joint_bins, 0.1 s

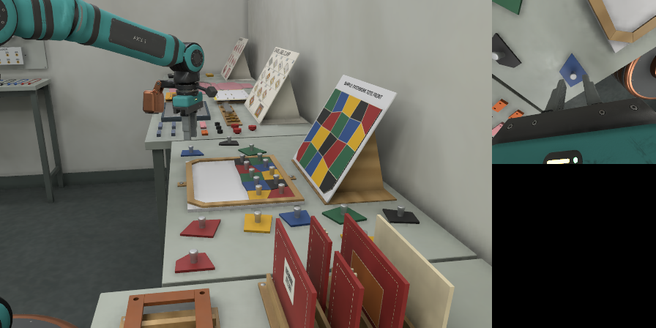R joints -63 8 99 0 72 -110, 368 593 60, 1 0 -100, -13 -99 -1, 32. Camera 744 -624 383, -16 94 -31, 99 17 -1

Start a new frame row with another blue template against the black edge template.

128 129 132 128 123 128 74
